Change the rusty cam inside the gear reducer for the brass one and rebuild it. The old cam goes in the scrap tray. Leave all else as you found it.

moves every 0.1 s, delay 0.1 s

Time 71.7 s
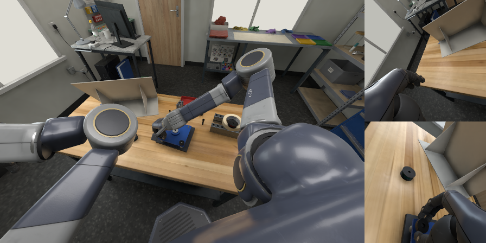C549 R470642347500600500426500567024t516525624i525563626m506565625r490542556l478541551e555546340 L386578292500600500550500414096t515512623i521394624m504394625r487393622l472396602e463553289 E470550

R500499500501544500500t500497500m500504500
R499499499501548500500i500502500e463524506
R499500499500549500500i500502500r500500501
R499499499500549500500t499501500i499504500m500501500r500498503l500500503e458524500
R500500499500549499500m500501500r500499506l501499503
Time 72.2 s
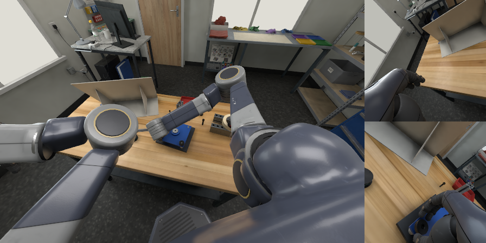C549 R470642347499600500500500600031t516522624i525567625m506569625r490542557l478541552e541559343 L386579292500600500550500414096t515512623i521394624m504394625r487393622l472396602e463553289 E470550

R500500498500549499500m500501500r500499504e462521495
R500500498500549500500l500500502
R500499498501548500500r500500502l500500502e471519492
R501500498500544499500e476511493
R501500499500527499500r500500502l500500502
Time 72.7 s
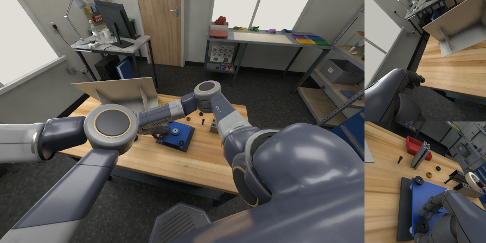C549 R471642347500600501579500561032t515523624i524570626m506570625r490540562l478540556e524571340 L386578292500600500550500414096t515512623i521394624m504394625r487393622l472396602e463553289 E470550

R500499499500510500500r500500502
Rr500500502l500500502
Rr500500502
Rt500504500i500495500m500496500l501499502
Rm500495500r500500501
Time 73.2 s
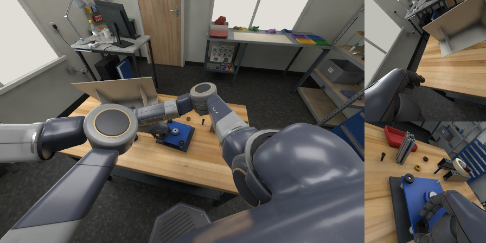C549 R470642347500600500588500547032t515523624i524570626m506570625r490540565l478540558e520572339 L386578291500600500550500414096t515512623i521394624m504394625r487393622l472396602e463553289 E470550

Rt500504500i500494500m500495500
Rt500499500i500494500m500495500
Ri500494500m500499500
Ri500496500
Rt500507499i499497499m500497499r500500499
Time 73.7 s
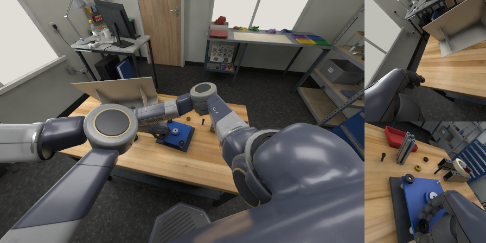C549 R471642347500600500588500547024t515524624i524562626m506565625r490540566l479539559e520572339 L386578291500600500550500414096t515512623i521394624m504394625r487393622l472396602e463553289 E470550

Rt501513498i499495498m500494498r500500497l500500497
R500500499500496500500t500509498i499497498m500496498l501500497
R500500499500480500500t500509498i499495498m499496498r500500497e506491503
R500499499500462500500t500510498i499494498m499495498r500500497l501501498
R501499500500451500500t500510497m500494498l500500498e523481507
R501499500500447500500t500511497r500500497l500500498
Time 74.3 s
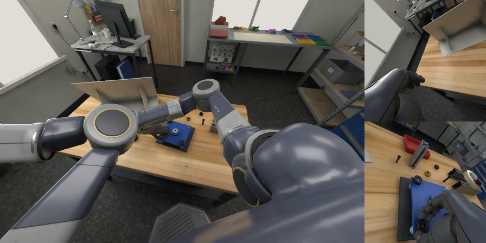C549 R470642347500600500570500571021t516527624i523562625m506564625r490540562l479540556e524568340 L386578291500600500550500414096t515512623i521394624m504394625r487393622l472396602e463553289 E470550

R501499500500446500500t500513496i499493498m500494498r500500497l500500498e534476505
R501499500500446500500t500516496m500494498l500501498
R501499500500446500500t500517496i499493498m500493498r500501497l500501498e544473500
R501500500500446500500l500501498
R501500500500447500500e535473493
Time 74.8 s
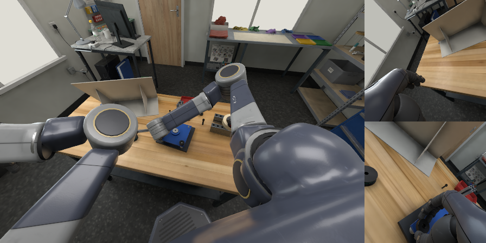C549 R470642347500600500476500597020t516527624i524561625m506563625r490540558l479540553e543556343 L386579292500600500550500414096t515512623i521394624m504394625r487393622l472396602e463553289 E470550

R501500501500450501500r499501499l500501499e524467492
R501499502500468501500
R501499502
R501500502500499500500t498516495m499493497r500502499
hold
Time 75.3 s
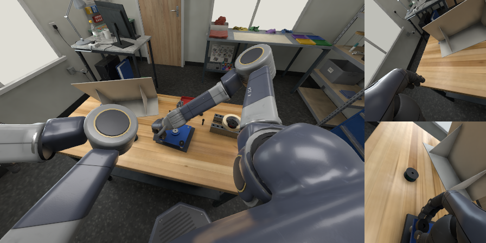C549 R470642346500600500419500559020t517527624i524561625m507563625r490542556l478542551e553543340 L386579292500600500550500414096t515512623i521394624m504394625r487393622l472396602e463553289 E470550

hold
Rt498513497i499494498m500494498
R501500502501504500500t499505499i500498499m500498499
R501500502501512500500t500499500i500501500m500501500r500499500
R501500502500522500500t500498500i500502500m500502500
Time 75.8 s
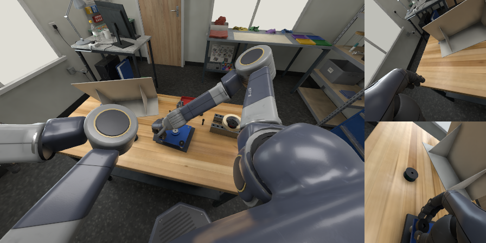C549 R470642346500600501421500561021t516527624i524562625m506564625r490543556l478542551e554544340 L386579292500600500550500414096t515512623i521394624m504394625r487393622l472396602e463553289 E470550

R500500502500534500500t500497500i500503500m500503500e488523506
R500500501500543500500t500496500i500503500m500504500e472525506
R499499500501548500500t500496500i499507500m500505500r500500503l500500502
R499499499501549500500t499497500r500499504l500499503e459525503
R500499498501549500500t499499500r500498507l501497504e460521501
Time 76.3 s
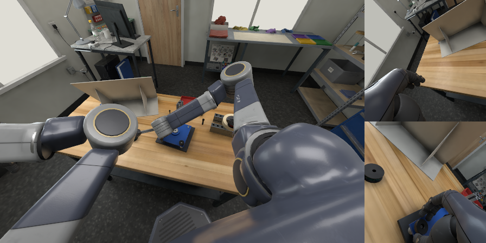C549 R470642347500600500482500598033t516521624i524569626m506570625r490542557l478542552e545556342 L386578292500600500550500414096t515512623i521394624m504394625r487393622l472396602e463553289 E470550

R500499499501549500500t499502500i500501500l501498505
R500500499500548500500r500500504l500500503e464522495
R500500498500548500500r500500502l500500503
R500500498500549500500r500500502e471519492
R501500498500545499500r500500502e476511493
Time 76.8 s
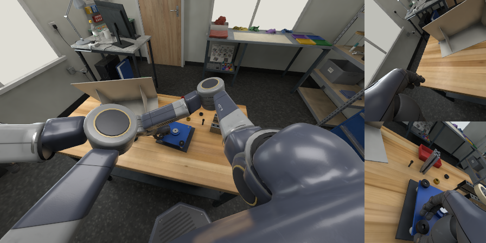C549 R470642347500600500567500574033t515523624i524571626m506571625r490540564l478539558e526568341 L386578292500600500550500414096t515512623i521394624m504394625r487393622l472396602e463553289 E470550

R501499498500527499500l500500501
R500499499500509500500r500500501
hold
hold
Rt500504500i500495500m500496500
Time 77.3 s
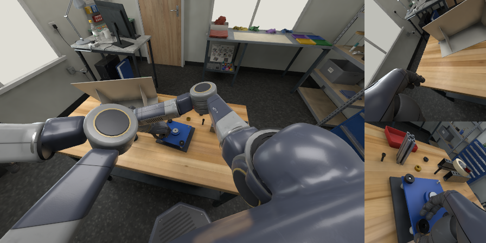C549 R471642347500600500588500547033t515523624i524571625m506571625r490540566l478539559e520571339 L386578291500600500550500414096t515512623i521394624m504394625r487393622l472396602e463553289 E470550

Rt500505500m500495500
Rt500505500i500494500m500495500
Rt499500500i500494500m500495500
R501499499t500499500i500494500m500495500
Ri500494500m501500500
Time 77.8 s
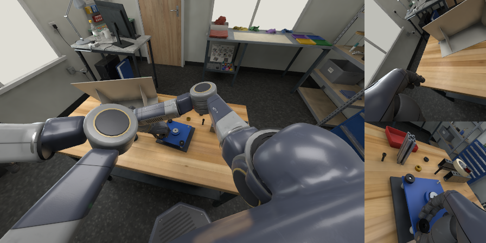C549 R471642347500600500588500548024t515525625i524563626m506565626r490540566l478539559e520571339 L386578292500600500550500414096t515512623i521394624m504394625r487393622l472396602e463553289 E470550

Rt500505499i500498499m500499499
Rt501513497i499497498m500496498r500500498l501500499
Rt501516496i499495498m500494498r500500497l501500497
Rt501513497m500494498
R501499499500497500500t500512497r500500497l501500497
R501499499500481500500r500500497e506491503
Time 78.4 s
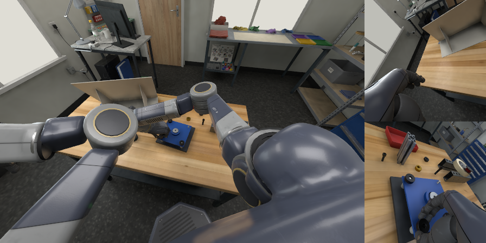C549 R471642347500600500588500548021t516527624i524562625m507564625r490540563l479539557e520571339 L386578291500600500550500414096t515512623i521394624m504394625r487393622l472396602e463553289 E470550

R500499500500462500500r500500497l500500498
R500499500500451500500r500500497l500500498e523481507
R501499500500447500500t500513497i499494498l500500498e531478507
R501499500500446500500t500515496m500493498r500501497l500501498e537474506
R500500500500446500500t500517495i498493497m500493497l500501498
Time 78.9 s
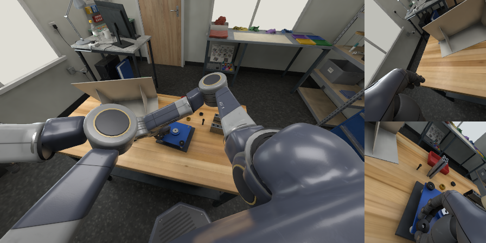C549 R470642347500600500537500593021t516527624i524561625m506564625r490540559l479539554e530563342 L386578292500600500550500414096t515512623i521394624m504394625r487393622l472396602e463553289 E470550

R501500500500446500500t500518495e545475500
R501499500500446500500r499501499l500501499
R501499500500447500500i499493498e536473493
R501499501500450500500e523467492
R501499501500468501500r500501499l500501499
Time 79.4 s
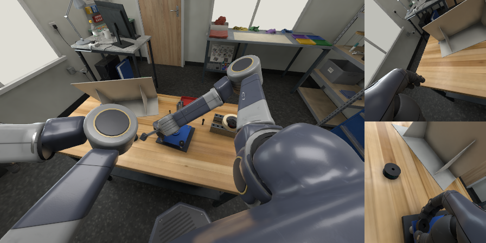C549 R470642347501600500439500579020t516527624i523561625m507563625r490542557l478541551e551549341 L386578292500600500550500414096t515512623i521394624m504394625r487393622l472396602e463553289 E470550

R501499502500488501500
hold
hold
R500499502500502500500t498514496i499493498m499494498
R500500502500505500500t499505499i500497499m500498499
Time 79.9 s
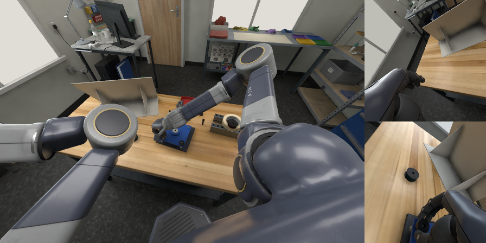C549 R470642346500600500418500558020t517528624i524562625m507564625r490542556l478542550e554543340 L386578292500600500550500414096t515512623i521394624m504394625r487393622l472396602e463553289 E470550

R500500502500512500500t500499500i500501500m500501500
R501499502500521501500t500498500i500502500m500502500e497518503
R501500502500534501500t500497500i499504500m500503500e486523505
R500500501500544500500t500497500i499504500m500504500
R499499499501548500500t500497500i500506500m500504500r500498503l500499501e463526506
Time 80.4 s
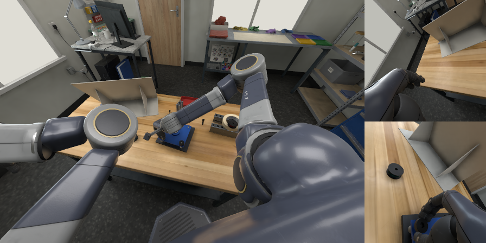C549 R470642347500600500448500585027t516524625i524565625m506567625r490542556l478542550e552550341 L386578292500600500550500414096t515512623i521394624m504394625r487393622l472396602e463553289 E470550

R499499498501549500500t499498500i500505500m500503500r500498506l501498505
R499499498500549500500t499499500r500498506l500498504e458524500
R500500499500549499500t499500500r500500503l501499506
R500499499500548499500t499502500r500500502e463522495
R500500498500548500500r500500502l501499504e468518494
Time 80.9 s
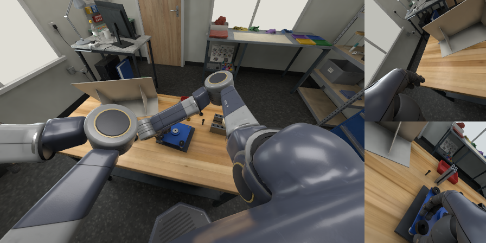C549 R470642347500600500536500593034t515521625i524571625m507570625r490540562l479540557e533563342 L386579292500600500550500414096t515512623i521394624m504394625r487393622l472396602e463553289 E470550

R500500498500549500500r500500502l500500502
R500500498500545500500r500500502l500500501
R501499498500527499500r500500502
R501499498500509499500
hold
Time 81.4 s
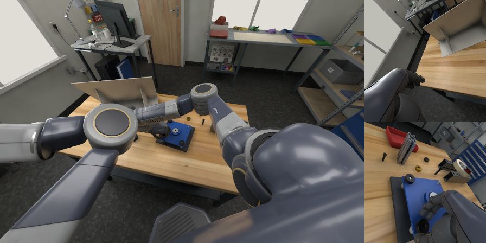C549 R471641347501600500588499548032t515523625i524571625m507570625r490540565l479539559e521572339 L386578291500600500550500414096t515512623i521394624m504394625r487393622l472396602e463553289 E470550

hold
Rt500505500i500496500m500496500
R500500500t500506500i500495500
Ri500495500m500495500
Rt500500499i500495500m500495500
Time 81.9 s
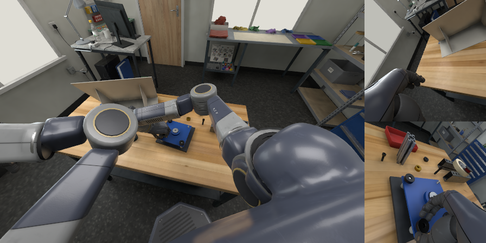C549 R471642347501600500588499548026t515526625i524567625m507567625r490540566l479539559e520573339 L386578291500600500550500414096t515512623i521394624m504394625r487393622l472396602e463553289 E470550

Ri500495500m500495500
Ri500495500m500501500
Ri500495500
Rt501503500i500499500m500498500
Rt501509498i499497498m500494498r500500498l500500499
Rt501510498i499496498m499493498r500500497l501500497
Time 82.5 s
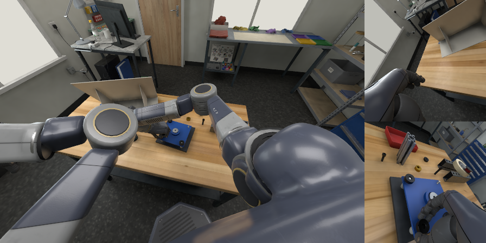C549 R471642347501600500588499548023t515525624i524562626m507565626r490540566l479539559e520573339 L386578291500600500550500414096t515512623i521394624m504394625r487393622l472396602e463553289 E470550

R500499499500497501500t501508498m499495498e501494501
R500499499500481501500t501509498i499495499m500495498r500500497l501501497
R500499499500462500500t501511498i499494499m500494498r500500497
R500499499500451500500t500511498i499494498l500500498e523482507
R500499500500447500500t500512497m500494498r500500497l500500498
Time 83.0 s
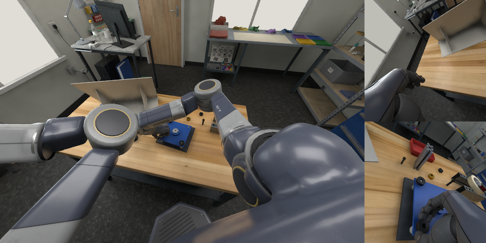C549 R470642347500600500563500578021t516527624i524561625m506564625r490540561l479540555e524569340 L386579291500600500550500414096t515512623i521394624m504394625r487393622l472396602e463553289 E470550

R501499500500446500500t500514497i499494498m500493498l500500498e537474506
R501499500500446500500t500516496i499493498m500493497r500501497l500501498
R501499500500446500500t500517495l500501498e542475499
R501500500500446500500t499517495e542473496
R501500500500447500500r499501499l500501499e535473493
